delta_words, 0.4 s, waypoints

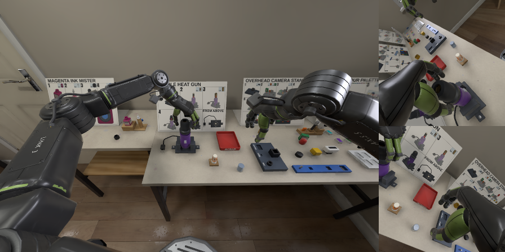R 223 301 318, 0 100 1, 2 -1 100, 56, tips 15 11 124, 23 82 125, 6 82 125, -10 40 66, -22 39 60. L -20 382 450, 0 100 0, -98 0 19, 62, tips 15 -9 124, 24 -85 125, 6 -85 125, -10 -40 66, -21 -39 59. Base. Camera 551, 0 66 76, 100 0 0

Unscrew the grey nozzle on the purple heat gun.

R right 0 tipaway 0 open 1t500500500i500500500m500500500r500500500l501500500 L ccw 1 close 25t500487500i500514500m500513500r500500499l500500500 B499500500
